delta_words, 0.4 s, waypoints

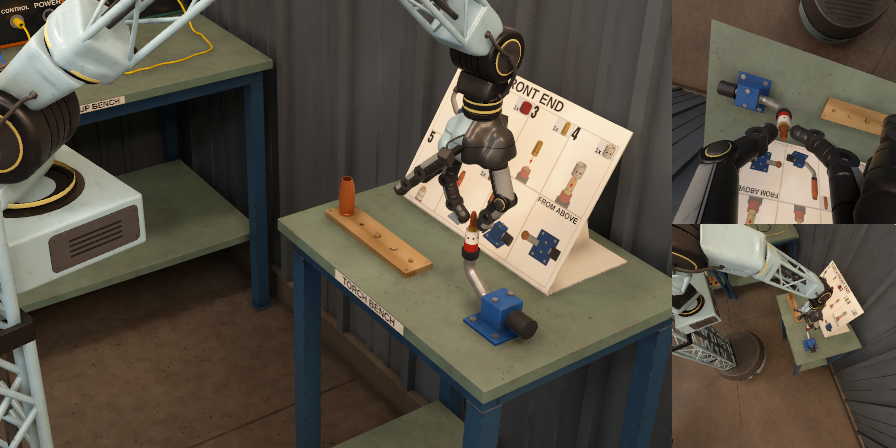R 224 855 1471, 0 100 0, -73 0 68, 15, tips 0 -20 176, 30 124 157, 0 18 178, -30 124 157. Base. Camera 1880, 0 51 86, 100 -1 0

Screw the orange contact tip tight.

R right 1 near 1 ccw 45 close 4t500504500i500500501m500497500r500500500 B500500500
